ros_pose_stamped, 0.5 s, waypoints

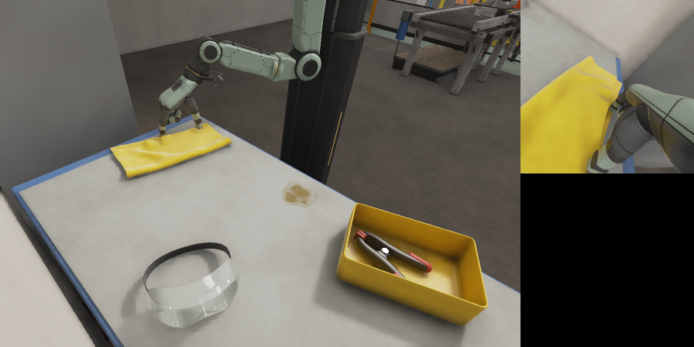R 464 -155 21, -2 1 -100, 95 -30 -2, 72, tips 20 -5 149, 19 120 150, 8 53 89, -13 49 79. Camera 921 573 525, -60 -49 -64, -67 74 5
pose: {position: {x: 0.4644, y: -0.1550, z: 0.0208}, orientation: {x: -0.807, y: -0.590, z: 0.005, w: 0.007}}
gripper: {position: 0.0720}
thumb: {thumb_x: 0.0197, thumb_y: -0.0049, thumb_z: 0.1491}
index: {index_x: 0.0193, index_y: 0.1197, index_z: 0.1496}
middle: {middle_x: 0.0083, middle_y: 0.0528, middle_z: 0.0894}
ring: {ring_x: -0.0134, ring_y: 0.0486, ring_z: 0.0795}

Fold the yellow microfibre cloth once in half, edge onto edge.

pose: {position: {x: 0.4576, y: -0.1522, z: 0.0172}, orientation: {x: -0.807, y: -0.590, z: 0.003, w: 0.004}}
gripper: {position: 0.0903}
thumb: {thumb_x: 0.0202, thumb_y: -0.0190, thumb_z: 0.1446}
index: {index_x: 0.0200, index_y: 0.1295, index_z: 0.1462}
middle: {middle_x: 0.0082, middle_y: 0.0520, middle_z: 0.0891}
ring: {ring_x: -0.0134, ring_y: 0.0487, ring_z: 0.0789}
